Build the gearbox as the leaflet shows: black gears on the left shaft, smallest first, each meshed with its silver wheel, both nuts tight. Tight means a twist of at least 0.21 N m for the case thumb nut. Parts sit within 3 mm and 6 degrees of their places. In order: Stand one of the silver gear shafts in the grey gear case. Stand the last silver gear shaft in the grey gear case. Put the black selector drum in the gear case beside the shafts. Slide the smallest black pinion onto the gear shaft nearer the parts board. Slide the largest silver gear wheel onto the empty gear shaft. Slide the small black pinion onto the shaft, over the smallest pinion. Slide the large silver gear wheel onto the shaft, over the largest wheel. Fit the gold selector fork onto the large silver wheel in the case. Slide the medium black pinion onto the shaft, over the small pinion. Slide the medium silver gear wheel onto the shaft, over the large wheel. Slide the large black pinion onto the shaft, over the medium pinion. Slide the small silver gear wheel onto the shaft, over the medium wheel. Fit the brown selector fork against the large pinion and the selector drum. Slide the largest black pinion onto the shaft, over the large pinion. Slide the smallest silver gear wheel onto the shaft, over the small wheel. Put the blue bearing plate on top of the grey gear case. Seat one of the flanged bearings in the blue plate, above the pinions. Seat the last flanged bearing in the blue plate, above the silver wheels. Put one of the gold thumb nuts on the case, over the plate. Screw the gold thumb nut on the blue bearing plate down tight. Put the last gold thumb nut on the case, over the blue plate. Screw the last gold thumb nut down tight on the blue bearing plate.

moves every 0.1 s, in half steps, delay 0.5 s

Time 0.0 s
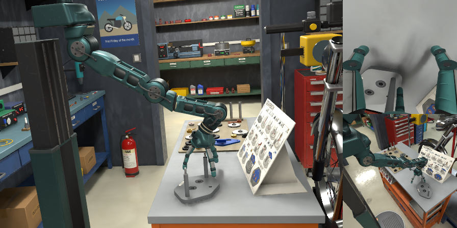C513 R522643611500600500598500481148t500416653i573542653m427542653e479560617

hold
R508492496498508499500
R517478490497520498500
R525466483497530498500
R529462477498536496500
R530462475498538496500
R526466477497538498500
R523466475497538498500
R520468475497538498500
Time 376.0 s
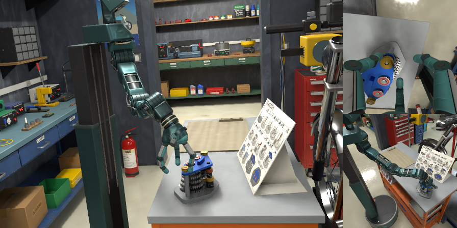C513 R492621560500600500416500555077t500447653i538522652m462522652e458576632

R477500562t500499500
R471496533
R476498495
R495502466
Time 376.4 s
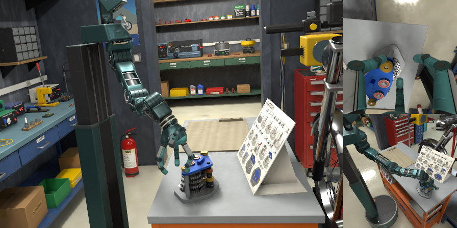C513 R495620558500600500417500556070t500457652i538522652m462522652e461571630

R501504451
R477502454t500497501
R448502467
R446502476
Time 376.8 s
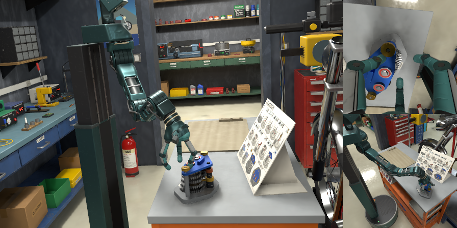C513 R494620568500600500417500556071t500456652i538522652m462522652e459584638

R467502484t500511499
R529498494t500510499
R576500504t500502499
R557504527t500499500
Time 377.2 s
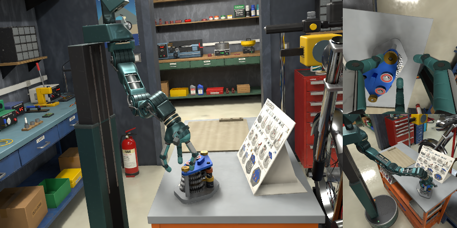C513 R495620562500600500416500554075t500450653i538522652m462522652e459576633

R508504553
R475500561
R469498532
R476498495
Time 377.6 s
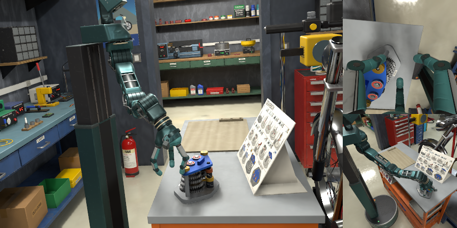C513 R490621558500600501417500556071t500457652i538522652m462522652e458573630

R495500466
R498500449
R474498454
R446498466
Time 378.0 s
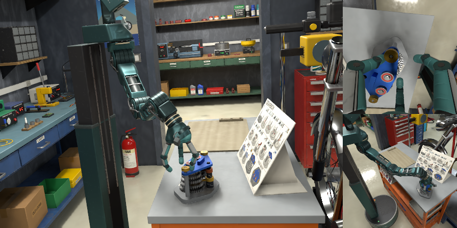C513 R496621567500600500417500556071t500456652i538522652m462522652e460582637

R446500476t500508499
R470500483t500512499
R535496496
R580498509t500501500
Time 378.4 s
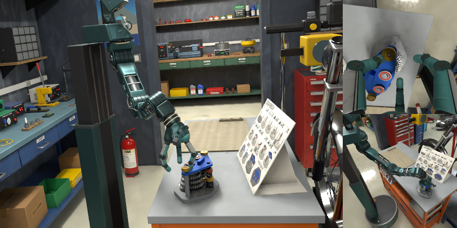C513 R496621564500600501416500554073t500454653i538522652m462522652e460578634

R561500532t500498500
R510502557
R476500564
R471496533
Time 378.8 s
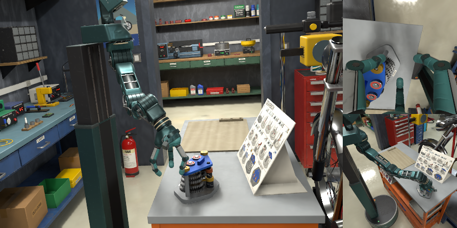C513 R487621558500600501417500556071t500456652i538522652m462522652e456574631

R476498495
R493502465
R499504450
R479502450t500496501
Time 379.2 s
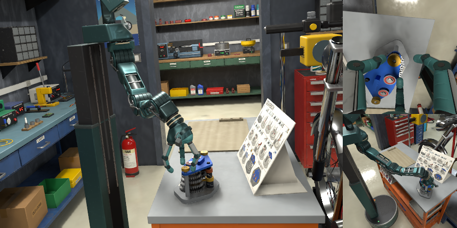C513 R497621564499600500417499556071t500456652i538522652m462522652e461579635

R448502460t500498501
R445502470t500505500
R468500479t500511500
R532496494t500509499
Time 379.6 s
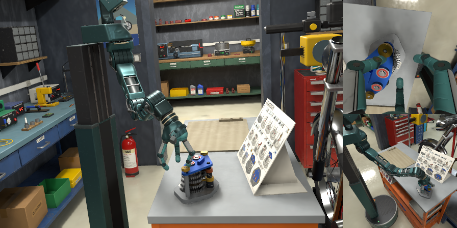C513 R494620567500600501416500554069t500459651i538522652m462522652e459581636

R582498503t500502500
R572502506
R532502501
Rt500499500
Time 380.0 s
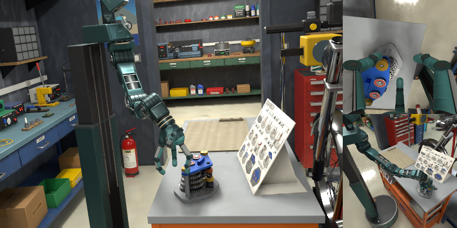C513 R489621558500600501417499555075t500450653i538522652m462522652e456576631

R494498498m500500501
R494498501
R498500506
R494502528
